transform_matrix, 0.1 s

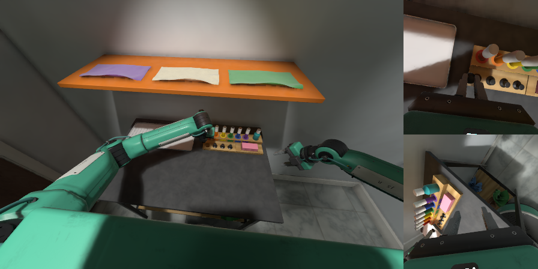R 514 -343 94, 35 35 -87, -62 -61 -50, 50. L 621 43 73, 34 0 -94, -1 -100 0, 16. Base. Head 6 49. Camera 133 6 669, 65 7 -75, 10 -100 0
right matrix: 0.703 -0.619 0.350 0.514 -0.711 -0.609 0.351 -0.343 -0.004 -0.496 -0.868 0.094; gripper: 0.050
left matrix: 0.940 -0.005 0.341 0.621 -0.004 -1.000 -0.004 0.043 0.341 0.002 -0.940 0.073; gripper: 0.016
base: 0.000 0.000 0.000
head: 0.100 0.849

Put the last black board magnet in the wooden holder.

left matrix: 0.939 -0.006 0.343 0.618 -0.004 -1.000 -0.007 0.021 0.343 0.005 -0.939 0.062; gripper: 0.012
